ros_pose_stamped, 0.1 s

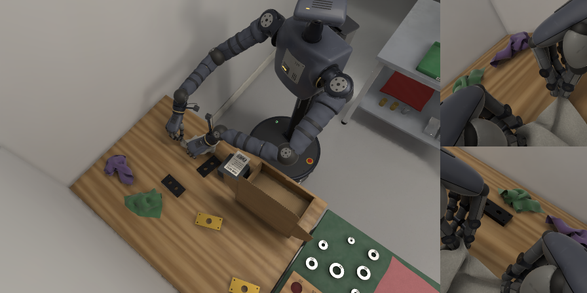R 675 -121 64, 4 26 -97, 89 43 15, 0, tips 17 39 125, 21 52 126, 4 46 125, -13 47 121, -28 49 109. L 653 -28 65, 14 -21 -97, -97 16 -18, 0, tips 17 -40 125, 24 -53 126, 4 -50 126, -13 -47 122, -28 -49 109. Base. Camera 817 621 1386, -20 -40 -89, -85 52 -5
right_pose: {position: {x: 0.6752, y: -0.1212, z: 0.0638}, orientation: {x: -0.519, y: -0.844, z: -0.121, w: 0.051}}
right_gripper: {position: 0.0000}
right_thumb: {thumb_x: 0.0166, thumb_y: 0.0395, thumb_z: 0.1251}
right_index: {index_x: 0.0210, index_y: 0.0520, index_z: 0.1261}
right_middle: {middle_x: 0.0035, middle_y: 0.0464, middle_z: 0.1251}
right_ring: {ring_x: -0.0126, ring_y: 0.0472, ring_z: 0.1214}
right_little: {little_x: -0.0279, little_y: 0.0492, little_z: 0.1090}
left_pose: {position: {x: 0.6534, y: -0.0281, z: 0.0651}, orientation: {x: 0.633, y: -0.763, z: 0.128, w: 0.015}}
left_gripper: {position: 0.0000}
left_thumb: {thumb_x: 0.0168, thumb_y: -0.0404, thumb_z: 0.1251}
left_index: {index_x: 0.0241, index_y: -0.0525, index_z: 0.1263}
left_middle: {middle_x: 0.0035, middle_y: -0.0504, middle_z: 0.1256}
left_ring: {ring_x: -0.0127, ring_y: -0.0471, ring_z: 0.1217}
left_little: {little_x: -0.0281, little_y: -0.0493, little_z: 0.1095}
base: {forward: 0.0000, left: 0.0000, turn_left: 0.000}

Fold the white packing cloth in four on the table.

right_pose: {position: {x: 0.6916, y: -0.1180, z: 0.0486}, orientation: {x: -0.520, y: -0.844, z: -0.121, w: 0.050}}
right_thumb: {thumb_x: 0.0165, thumb_y: 0.0566, thumb_z: 0.1186}
right_index: {index_x: 0.0200, index_y: 0.0396, index_z: 0.1216}
right_middle: {middle_x: 0.0044, middle_y: 0.0428, middle_z: 0.1232}
right_ring: {ring_x: -0.0126, ring_y: 0.0471, ring_z: 0.1214}
right_little: {little_x: -0.0277, little_y: 0.0497, little_z: 0.1090}
left_pose: {position: {x: 0.6686, y: -0.0247, z: 0.0487}, orientation: {x: 0.634, y: -0.763, z: 0.128, w: 0.014}}
left_gripper: {position: 0.0005}
left_thumb: {thumb_x: 0.0164, thumb_y: -0.0578, thumb_z: 0.1186}
left_index: {index_x: 0.0203, index_y: -0.0405, index_z: 0.1214}
left_middle: {middle_x: 0.0043, middle_y: -0.0460, middle_z: 0.1233}
left_ring: {ring_x: -0.0127, ring_y: -0.0470, ring_z: 0.1217}
left_little: {little_x: -0.0280, little_y: -0.0493, little_z: 0.1095}
